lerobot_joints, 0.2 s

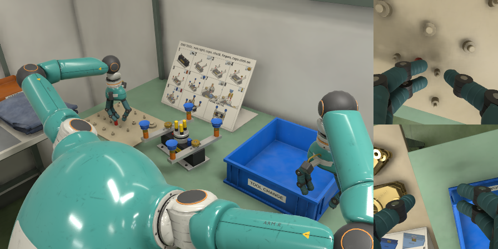R joints 107 111 -53 118 118 -105 -42, 368 -380 183, 0 0 -100, 15 99 0, 51, tips 0 -34 145, 12 34 147, -12 34 147. L joints 93 114 -72 102 -73 81 -56, 420 508 43, 0 -1 -100, 38 -93 1, 19, tips 0 19 145, 12 -18 146, -12 -18 147. Torso joints 382. Camera -286 -602 774, 60 61 -52, 69 -72 -4
{"right_j1.pos": 107.4, "right_j2.pos": 111.4, "right_j3.pos": -53.1, "right_j4.pos": 118.1, "right_j5.pos": 117.8, "right_j6.pos": -105.4, "right_j7.pos": -42.1, "right_grip.pos": 40, "right_thumb_x.pos": 0.0, "right_thumb_y.pos": -34.0, "right_thumb_z.pos": 145.2, "right_index_x.pos": 11.5, "right_index_y.pos": 33.6, "right_index_z.pos": 146.6, "right_middle_x.pos": -11.5, "right_middle_y.pos": 33.7, "right_middle_z.pos": 146.5, "left_j1.pos": 92.9, "left_j2.pos": 113.5, "left_j3.pos": -72.5, "left_j4.pos": 102.1, "left_j5.pos": -72.9, "left_j6.pos": 81.0, "left_j7.pos": -56.0, "left_grip.pos": 15, "left_thumb_x.pos": 0.0, "left_thumb_y.pos": 18.7, "left_thumb_z.pos": 145.1, "left_index_x.pos": 11.5, "left_index_y.pos": -18.0, "left_index_z.pos": 146.5, "left_middle_x.pos": -11.5, "left_middle_y.pos": -17.5, "left_middle_z.pos": 146.6, "t1.pos": 381.6}

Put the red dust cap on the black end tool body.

{"right_j1.pos": 107.4, "right_j2.pos": 111.4, "right_j3.pos": -53.1, "right_j4.pos": 118.1, "right_j5.pos": 117.8, "right_j6.pos": -105.4, "right_j7.pos": -42.1, "right_grip.pos": 40, "right_thumb_x.pos": 0.0, "right_thumb_y.pos": -34.0, "right_thumb_z.pos": 145.0, "right_index_x.pos": 11.5, "right_index_y.pos": 33.7, "right_index_z.pos": 146.5, "right_middle_x.pos": -11.5, "right_middle_y.pos": 34.1, "right_middle_z.pos": 146.4, "left_j1.pos": 92.2, "left_j2.pos": 114.0, "left_j3.pos": -71.4, "left_j4.pos": 101.3, "left_j5.pos": -72.5, "left_j6.pos": 81.6, "left_j7.pos": -43.1, "left_grip.pos": 16, "left_thumb_x.pos": 0.0, "left_thumb_y.pos": 18.8, "left_thumb_z.pos": 145.1, "left_index_x.pos": 11.5, "left_index_y.pos": -18.0, "left_index_z.pos": 146.5, "left_middle_x.pos": -11.5, "left_middle_y.pos": -17.5, "left_middle_z.pos": 146.7, "t1.pos": 381.6}
